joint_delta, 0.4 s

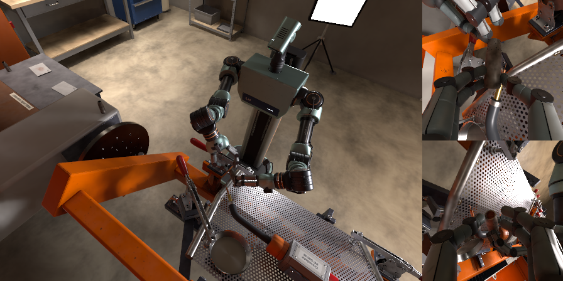R joints 79 -20 50 35 -111 -98, 627 98 1165, 0 62 -78, -71 55 44, 23, tips 0 -20 145, 12 21 146, -12 19 146. L joints 59 15 78 68 -103 -19, 661 166 1148, 30 -79 -53, -55 32 -77, 18, tips 0 18 145, 12 -16 146, -12 -17 147. Torso joints 652. Camera 1108 279 1938, -55 -32 -78, -57 82 7

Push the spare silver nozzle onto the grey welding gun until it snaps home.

R452561667460462568545t500477500i500522500m500523501 L486508516486542574485t500476488i500520492m500520491
